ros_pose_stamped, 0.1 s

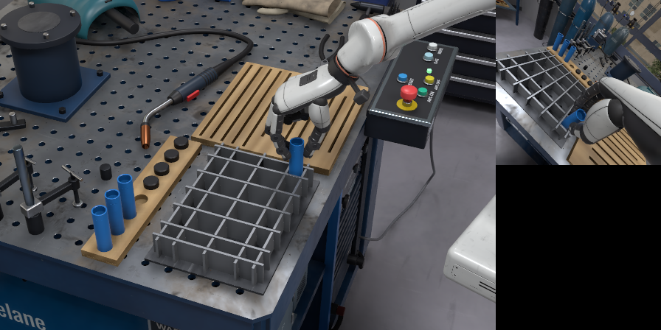R 543 175 113, -1 -1 -100, 86 51 -1, 19, tips 21 47 176, 34 89 178, 8 86 177, -15 61 80, -31 59 72. Base. Camera -189 1246 1129, 49 -60 -63, -78 -63 0
pose: {position: {x: 0.5432, y: 0.1750, z: 0.1134}, orientation: {x: -0.495, y: -0.869, z: 0.004, w: 0.002}}
gripper: {position: 0.0193}
thumb: {thumb_x: 0.0211, thumb_y: 0.0466, thumb_z: 0.1764}
index: {index_x: 0.0340, index_y: 0.0887, index_z: 0.1781}
middle: {middle_x: 0.0084, middle_y: 0.0857, middle_z: 0.1771}
ring: {ring_x: -0.0145, ring_y: 0.0607, ring_z: 0.0797}
little: {little_x: -0.0311, little_y: 0.0593, little_z: 0.0723}
base: {forward: 0.0000, left: 0.0000, turn_left: 0.000}

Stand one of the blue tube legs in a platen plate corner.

pose: {position: {x: 0.5432, y: 0.1755, z: 0.1016}, orientation: {x: -0.496, y: -0.869, z: 0.003, w: 0.001}}
gripper: {position: 0.0045}
thumb: {thumb_x: 0.0247, thumb_y: 0.0675, thumb_z: 0.1695}
index: {index_x: 0.0316, index_y: 0.0747, index_z: 0.1735}
middle: {middle_x: 0.0082, middle_y: 0.0785, middle_z: 0.1741}
ring: {ring_x: -0.0148, ring_y: 0.0607, ring_z: 0.0798}
little: {little_x: -0.0303, little_y: 0.0588, little_z: 0.0727}
base: {forward: -0.0002, left: -0.0001, turn_left: 0.000}
